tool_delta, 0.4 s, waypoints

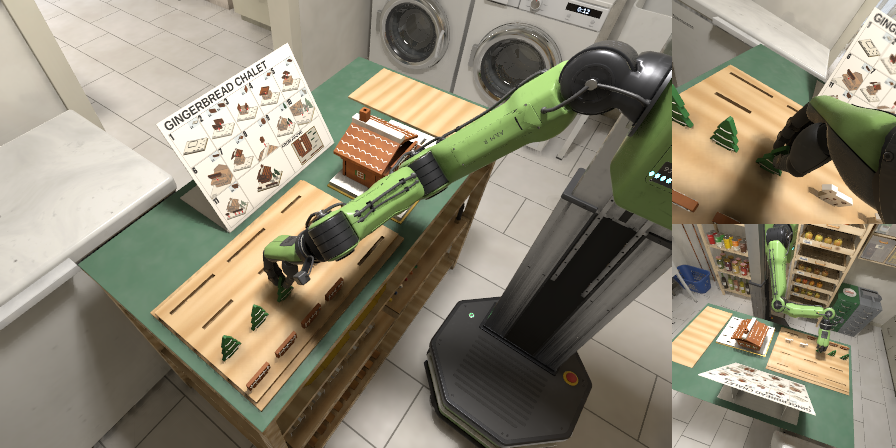R -117 761 456, -8 99 -11, -81 0 59, 4, tips 15 37 124, 24 56 125, 6 55 126, -10 41 62. Base. Camera 836, -1 78 62, 100 1 0

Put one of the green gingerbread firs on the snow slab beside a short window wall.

R504500470500500500496t501510497i499495498m500494497r500501496 B500500500
